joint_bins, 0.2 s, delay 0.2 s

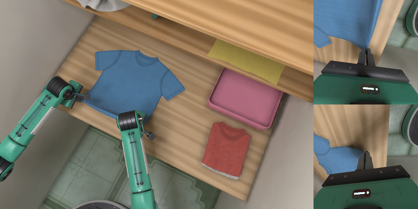R joints 29 2 -34 79 10 -92 -54, 634 -58 91, 21 -1 -98, -98 6 -21, 4. L joints 25 14 -18 81 18 -90 -79, 655 251 89, 20 -1 -98, -98 7 -20, 5. Torso joints 823. Base. Camera 348 -290 1265, 33 16 -93, 38 -93 -2

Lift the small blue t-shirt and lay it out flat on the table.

127 130 127 135 127 127 128 0 126 128 129 135 127 127 131 14 128 128 128 128
